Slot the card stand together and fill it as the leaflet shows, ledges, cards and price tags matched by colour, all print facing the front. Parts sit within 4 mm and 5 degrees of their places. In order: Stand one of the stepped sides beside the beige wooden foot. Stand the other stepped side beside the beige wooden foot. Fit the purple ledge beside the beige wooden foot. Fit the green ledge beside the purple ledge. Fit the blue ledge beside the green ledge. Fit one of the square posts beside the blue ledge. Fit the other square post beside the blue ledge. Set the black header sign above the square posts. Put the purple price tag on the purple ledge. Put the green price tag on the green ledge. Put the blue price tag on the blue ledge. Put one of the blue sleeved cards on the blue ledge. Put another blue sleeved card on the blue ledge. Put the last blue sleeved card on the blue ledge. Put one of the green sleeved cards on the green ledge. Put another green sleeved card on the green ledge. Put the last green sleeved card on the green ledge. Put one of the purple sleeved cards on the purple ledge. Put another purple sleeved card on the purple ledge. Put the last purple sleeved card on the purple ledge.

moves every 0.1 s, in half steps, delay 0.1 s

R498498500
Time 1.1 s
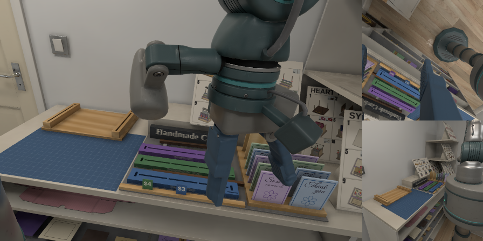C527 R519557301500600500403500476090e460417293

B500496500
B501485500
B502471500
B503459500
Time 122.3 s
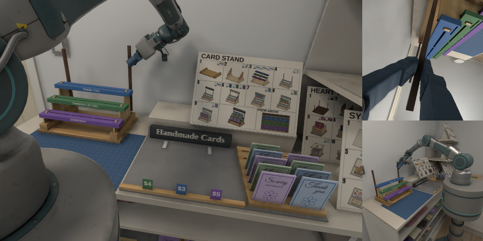C527 R450552476424564509487499401010e470477385

hold
hold
hold
R498500498
R496504499
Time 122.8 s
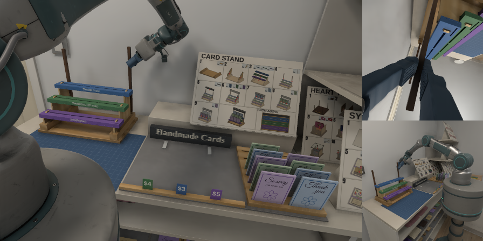C527 R450552476424564509487499401010e470477385

R496506501
R496506501
R498504498
R497504496
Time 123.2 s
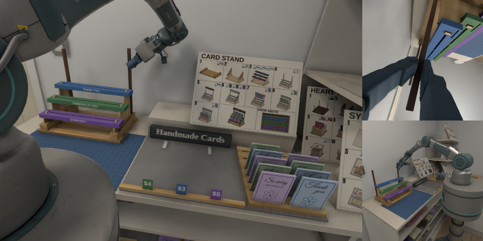C527 R449554477424564509487499401010e470479386

R499504496
R499504496
R499504496
R497506496500500500500
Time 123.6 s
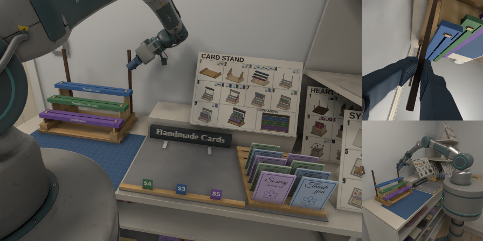C527 R449556477424564509487499401010e470479386

R497508496
R497506496
R497506496
R495506497
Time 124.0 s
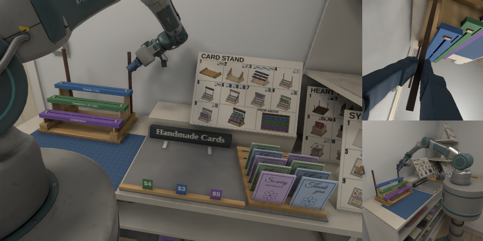C527 R449558477424564509487499401010e470480386

R496508499
R498508498
R497508496
R499506496
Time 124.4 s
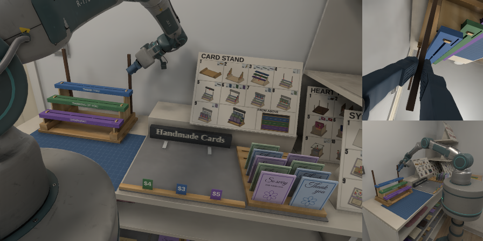C527 R449560477424565509487499401010e470482387

R497506496
R497506496
hold
R497496496
hold
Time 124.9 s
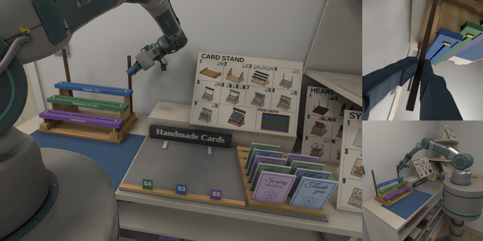C527 R449562477424564509487499401010e470483387

hold
hold
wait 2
R499496496500500500514
R497496496500500500512
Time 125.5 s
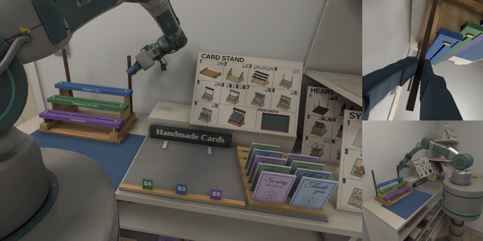C527 R449562477424564509487499401010e470482387

hold
hold
R499498496
R499498492
R501494492
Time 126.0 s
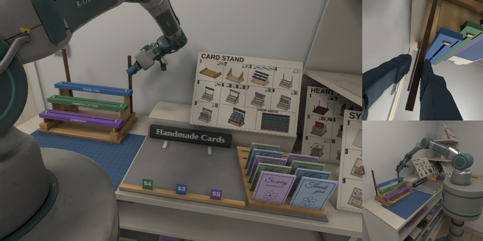C527 R449562477424564509487499401022e470482387

R507488493
R517480494
R529472492
R538472482500500498510
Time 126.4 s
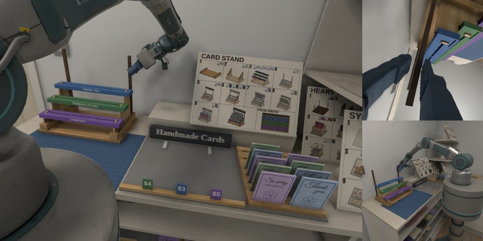C527 R451560476424564509487499401022e471481386

R544482469501500494500
R545500451502500486500
R547522433501502480500
R551540423503502473500
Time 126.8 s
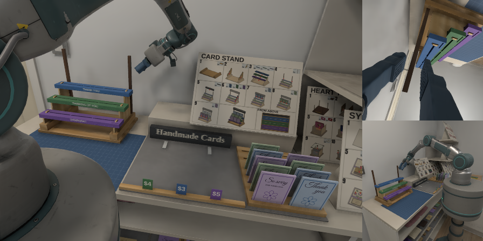C527 R461557470428568510487501401032e475475382

R555552422502502469500
R558558429502502466500
R561560437504502463500
R564560441504504461500
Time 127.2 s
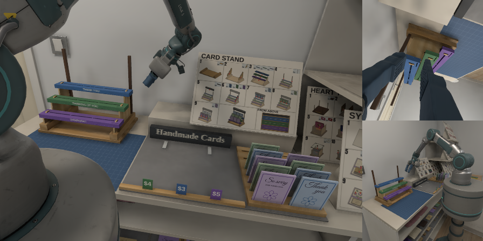C527 R473568454444582513485506401032e476462373

R564560439502504462500
R564560441502504462500
R568562440502502462500
R570562442502502464500
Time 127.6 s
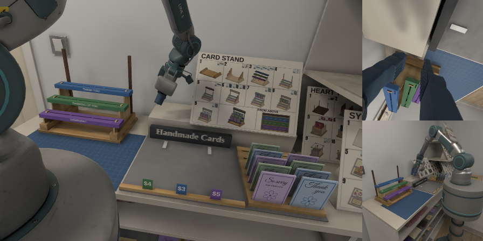C527 R485580443465592517485512402032e476456368

R570560444502504466500
R567558451503504470500
R562556461503502475500
R552552476502502480500
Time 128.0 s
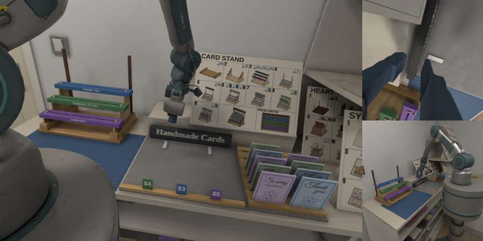C527 R503596429491598520486519403032e480457367

R537544492500502486500
R523534503501502490500
R511518509
R501506508
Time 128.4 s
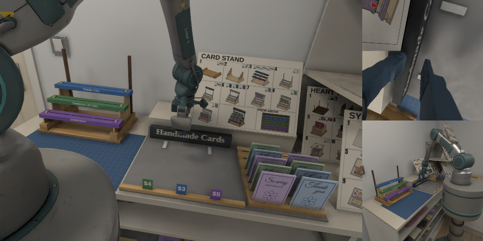C527 R512606427502598521488521403032e484462369

R498500502
hold
hold
R500500498
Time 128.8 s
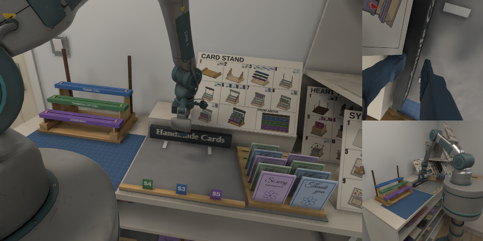C527 R512607428503598521488521403032e484464370

R499504496
R499510494
R499514490
R498510484
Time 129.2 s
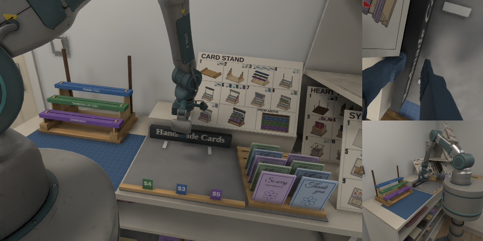C527 R512609428503598521488521403033e484465371

R497510476
R494510471
R492508471
R493502481
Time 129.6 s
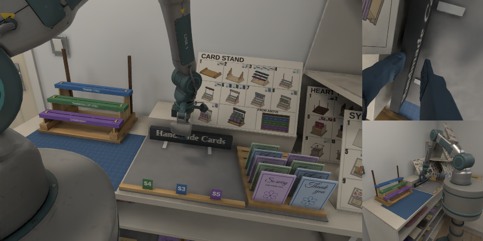C527 R512609425503597523488523403034e485464370

R495494495
R497490508
R500488518
R501492520
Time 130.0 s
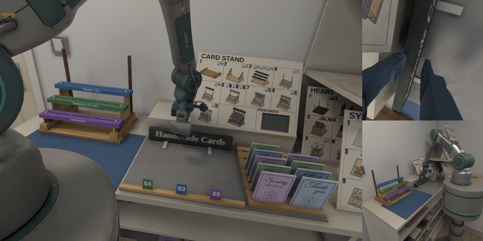C527 R512608425503598521487521403032e484463369

R500496518
hold
R498498500
hold
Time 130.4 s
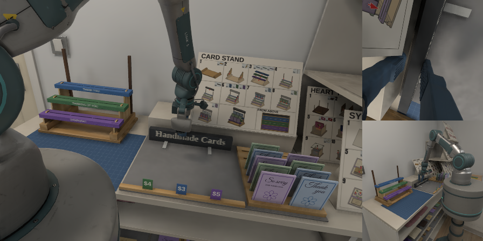C527 R512608429503598521488521403032e484464371

hold
R501500496
R501504494
R501510496
R500516498
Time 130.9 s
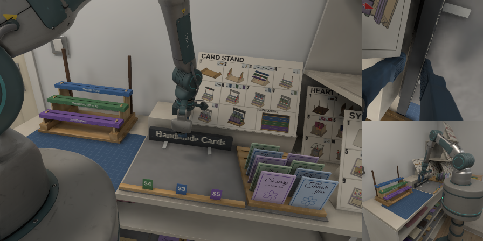C527 R512609428503598521487521403032e484465371

R498520498
R497518496
hold
R499500496
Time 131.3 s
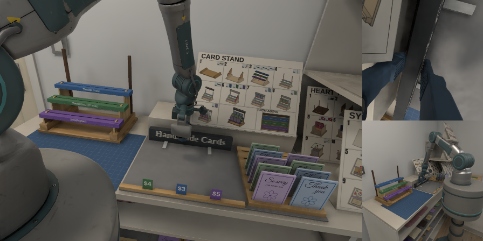C527 R512613428503598521488521403032e485468372

hold
R498498498500500500480
R498496498
hold
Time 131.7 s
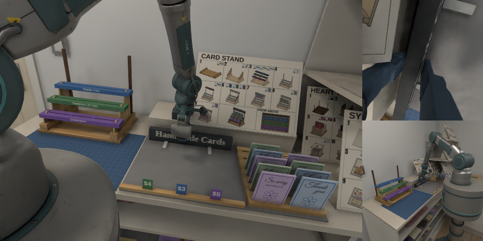C527 R512613428503598521487521403032e485468372

hold
hold
hold
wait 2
R498486498
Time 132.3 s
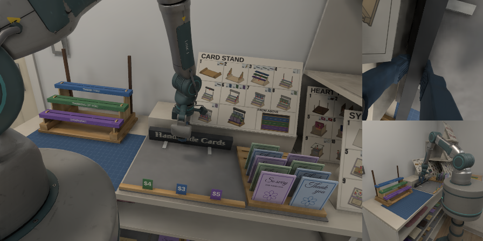C527 R512613428503598521488521403023e485468372

R495474495
R490468485
R481464474
R458446475498500500500
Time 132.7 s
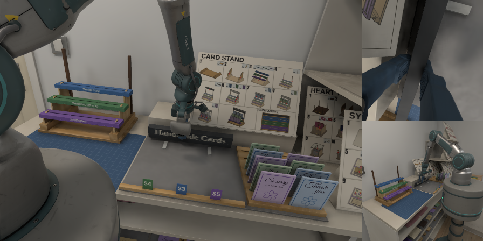C527 R511609427503598521487521403023e484465371

R439430484496500501500
R427422496
R424420506496498501500
R423422514494498501500
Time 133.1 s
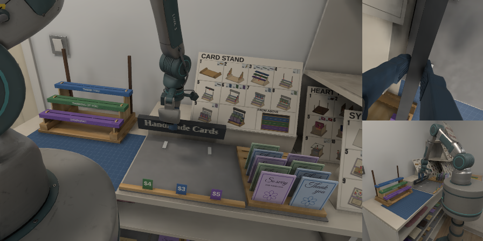C527 R502598424503598520487520403023e475452365

R422424522494500501500
R419424526494500501500
R415424529494500503500
R416424533496500502500
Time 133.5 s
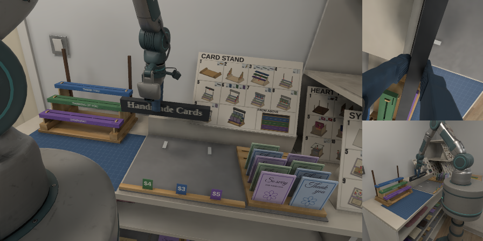C527 R485582428503599516487516402023e461443361

R416426535496500501500
R418430539494500501500
R421434543494500503500
R423438543494500503500
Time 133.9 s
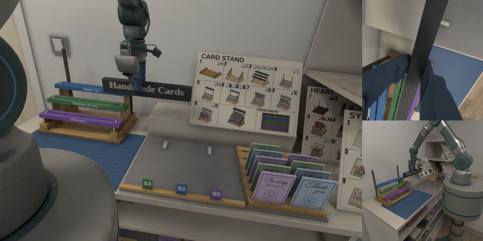C527 R465564436502599511487511401023e451439358

R421438543496500501500
R417440546496500501500
R416444548496500503500
R417448554496500503500
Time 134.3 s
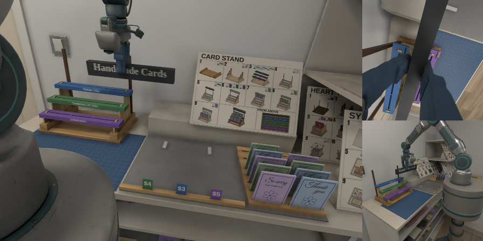C527 R448551447502600506486507401023e443439360

R417448556496500501500
R419450558496500501500
R422454560496500501500
R422456563496500503500
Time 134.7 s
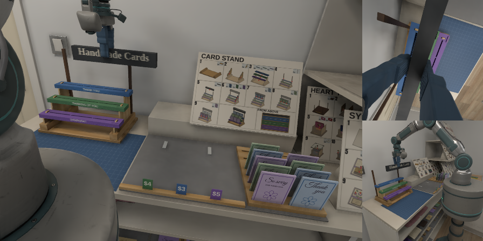C527 R430541459501600502486502401023e435446367

R422456566
R430464562498498500500
R437474555
R449492543500500502500
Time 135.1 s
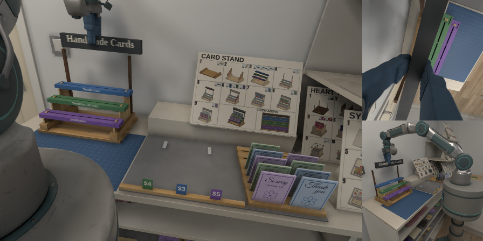C527 R413532474501600499486499401023e427462380

R465506527
R483514510
R496514499
R503508492500500500500
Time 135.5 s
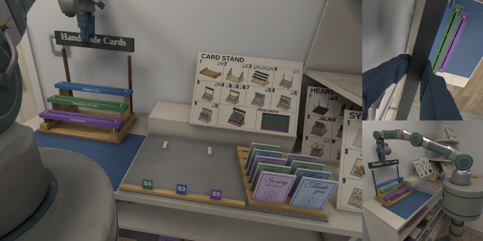C527 R405533481500600499486499401023e423478389

hold
R501498496
hold
hold
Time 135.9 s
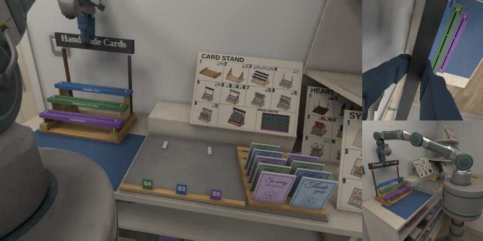C527 R405534481500600498486498401023e423478389

hold
hold
R503496492
R503498490
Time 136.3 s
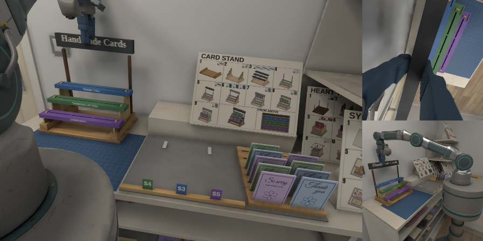C527 R405534481500600498486498401023e423478389

hold
hold
R501496494
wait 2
R501500494
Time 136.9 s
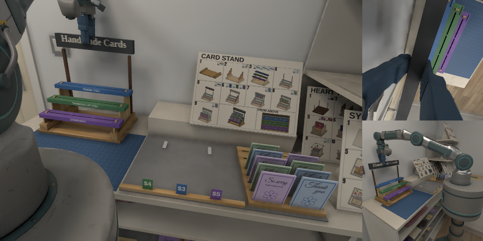C527 R405534481500600498486498401023e423477388

R501502494
R501504494
R501504494
R501504494
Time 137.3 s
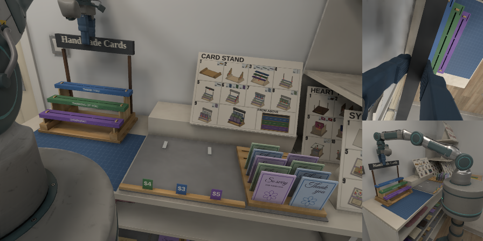C527 R405535481500600498486498401023e423476388

R499504494
R499504494
R501504496
R503506495
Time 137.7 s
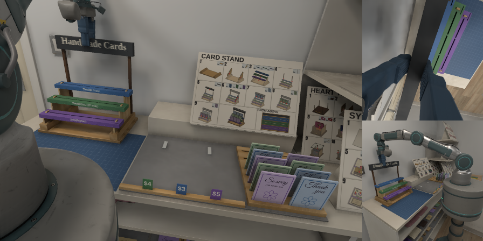C527 R405537481499600499487499401023e423475387

R501510494
R501512494
R499512494
R499512494
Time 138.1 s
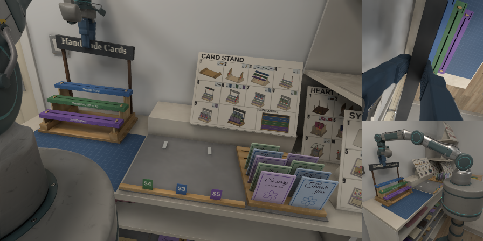C527 R405538481498600499486499401023e423475387

R501496494500500498500
hold
hold
hold
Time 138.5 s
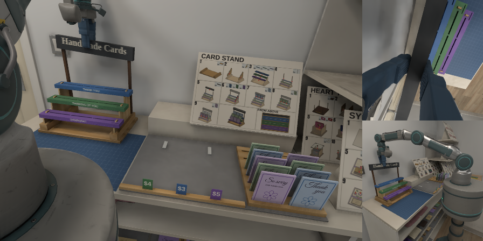C527 R405538481499600499486499401023e423475387

R499494494
hold
R501496494500500498500
R501490494499500494500
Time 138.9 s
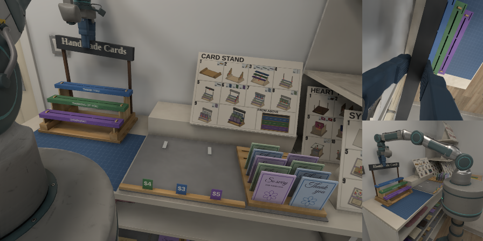C527 R405538481499600499486499401023e423475387

R501484494499500492500
R501482496501500492500
R501484496501500494500
R501488494
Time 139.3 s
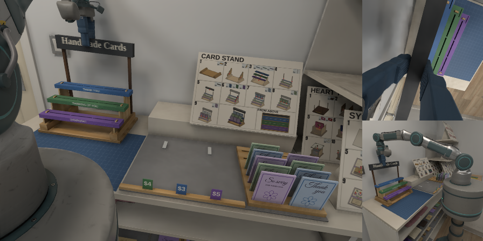C527 R405536481504600498486499401023e422477388

hold
hold
hold
hold
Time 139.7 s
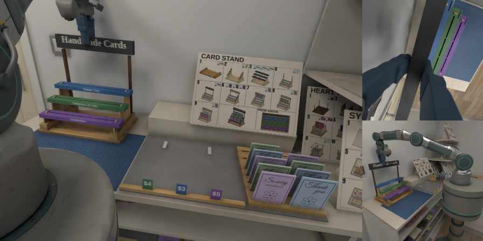C527 R406535481505600499486499401023e421477388

R499500496
R499502496
R499504496
R501504494
R501504494
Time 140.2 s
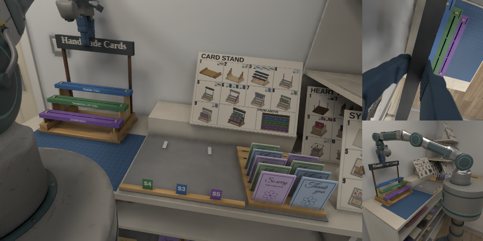C527 R405536481505600498486499401023e421478389

R501504494
R501506494
R499506494
R499506494
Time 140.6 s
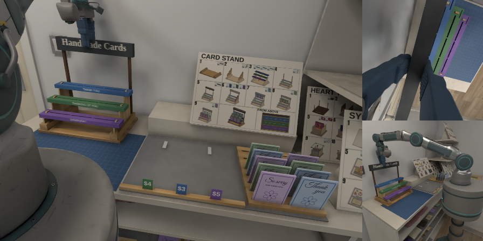C527 R405538481505600498486499401023e421478388

R501508494
R501508494
R501506494
R501506494
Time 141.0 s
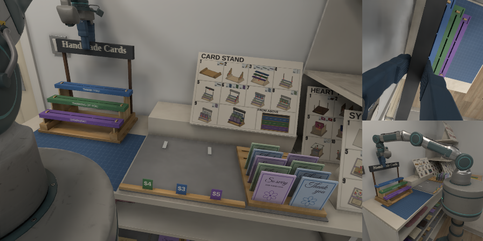C527 R405540481505600498486499401023e421477388

R501504496
R501500496
hold
hold
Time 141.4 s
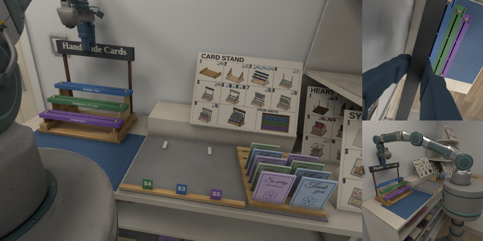C527 R405541481505600499486499401023e421477388

R499502494500500500514
R499502494500500500508
hold
R501498496
hold
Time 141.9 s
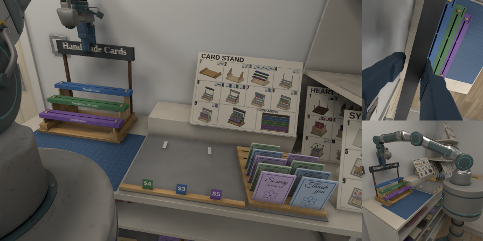C527 R405542481505600499486499401031e421477388

R501496492
R501496490
R501488492
R501478494
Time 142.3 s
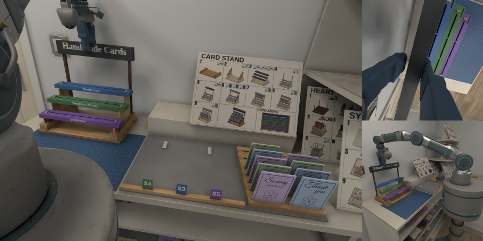C527 R405542480505600499486499401031e421476387

R501466496
R505456493500500500482
R514458482
R530468468
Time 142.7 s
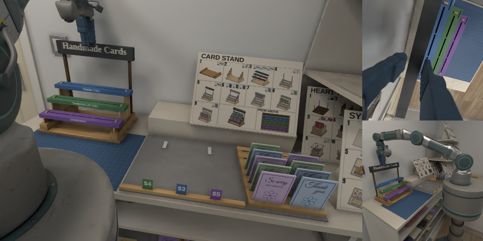C527 R406535480505600499486499401031e421475387

R549490449
R566510434
R572524425
R573532425
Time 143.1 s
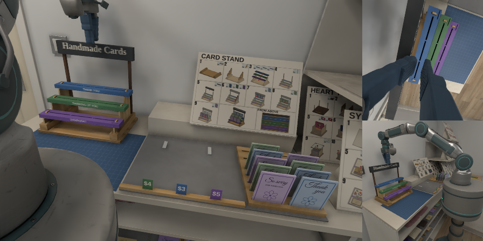C527 R415533470505600499486500401013e427458377

R570536426
R569536428500500500500
R567536428
R567538428498500502500
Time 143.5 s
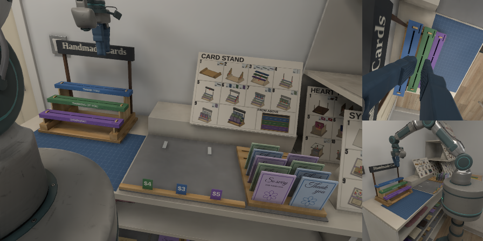C527 R431541455504600500487500401013e435444365

R569536428
R571536430
R571536430
R571536428500500500500
